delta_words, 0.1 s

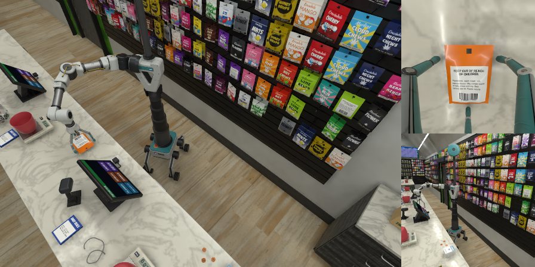R -857 1453 1065, 3 100 -2, -96 2 -27, 173, tips 0 -85 200, 74 42 199, -94 54 195. Base. Camera 1470, 1 78 62, 100 -1 0

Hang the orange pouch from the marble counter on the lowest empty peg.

R right 0 tipaway 0 close 3t500504501i497498501m503498501 B500500500
